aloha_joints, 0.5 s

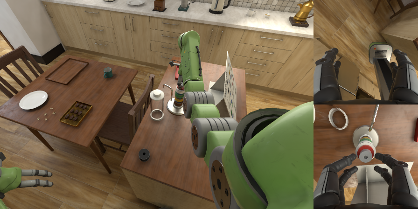R joints 27 52 4 55 115 149 141, 595 -478 204, -5 -4 -100, 64 -77 0, 43, tips 18 -30 147, 18 30 147, -18 29 147, -18 -29 146. L joints 18 -36 94 59 70 -159 142, 416 307 201, 0 0 -100, 0 -100 0, 126, tips 18 74 147, 18 -74 147, -18 -74 147, -18 74 147. Torso joints 836. Base. Head -28 50. Camera 102 -37 799, 57 -30 -77, -47 -88 0
[0.318, -0.631, 1.641, 1.032, 1.222, -2.782, 2.474, 1.00, 0.018, 0.074, 0.147, 0.018, -0.074, 0.147, -0.018, -0.074, 0.147, -0.018, 0.074, 0.147, 0.473, 0.913, 0.071, 0.968, 2.008, 2.602, 2.457, 0.34, 0.018, -0.030, 0.147, 0.018, 0.030, 0.147, -0.018, 0.029, 0.147, -0.018, -0.029, 0.146, 0.836, 0.000, 0.000, 0.000, -0.489, 0.871]

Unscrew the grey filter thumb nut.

[0.318, -0.631, 1.641, 1.032, 1.222, -2.782, 2.474, 1.00, 0.018, 0.074, 0.147, 0.018, -0.074, 0.147, -0.018, -0.074, 0.147, -0.018, 0.074, 0.147, 0.472, 0.916, 0.064, 0.972, 1.995, 2.622, 2.555, 0.27, 0.018, -0.023, 0.147, 0.018, 0.024, 0.147, -0.018, 0.023, 0.147, -0.018, -0.024, 0.146, 0.836, 0.000, 0.000, 0.000, -0.487, 0.871]
